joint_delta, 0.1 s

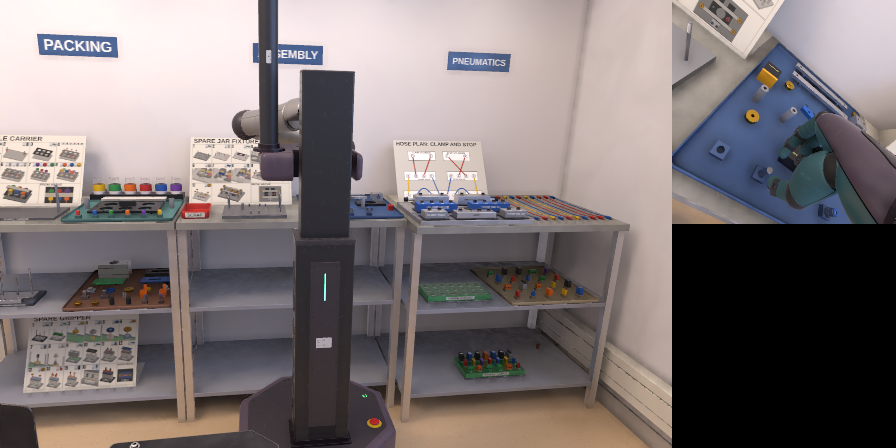R joints -40 100 -65 131 152 85 -102, 402 -102 74, 0 0 -100, 100 0 0, 14, tips 15 27 124, 15 67 125, 6 43 74, -10 40 66, -21 39 60. Torso joints 838. Base. Camera -1489 186 472, 96 -15 -25, -15 -99 3

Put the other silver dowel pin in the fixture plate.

R500502503498503497499499t500500500i500500500m500500499r500500499l500500500
